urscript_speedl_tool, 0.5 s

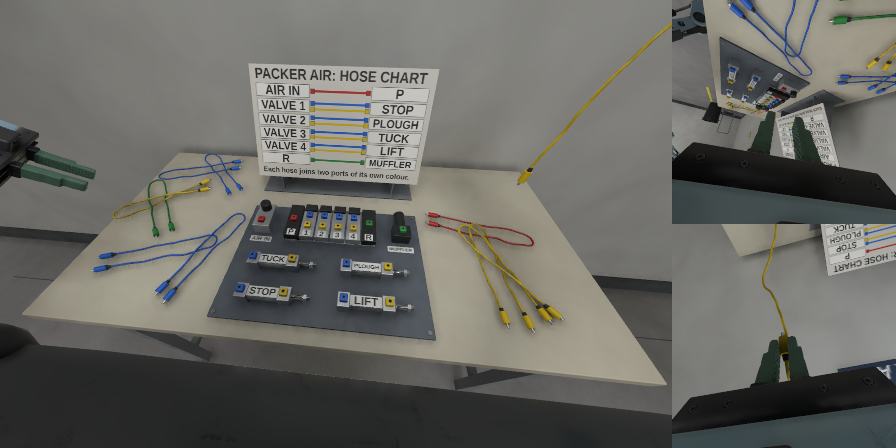R 453 -141 357, 6 64 77, -100 0 8, 13. L -479 269 340, 72 67 18, -25 0 97, 25. Base. Head 5 50. Camera 521, 0 76 64, 100 0 0

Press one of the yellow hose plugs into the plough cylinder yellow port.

speedl(in_tool([0.000, 0.000, 0.000, 0.00, 0.00, 0.00]), a=5) # right
rq_move(255) # right
speedl(in_tool([0.000, 0.000, 0.000, 0.00, 0.00, 0.00]), a=5) # left
rq_move(197) # left
set_base([0.000, 0.000, 0.000])
set_head([0.00, 0.00])
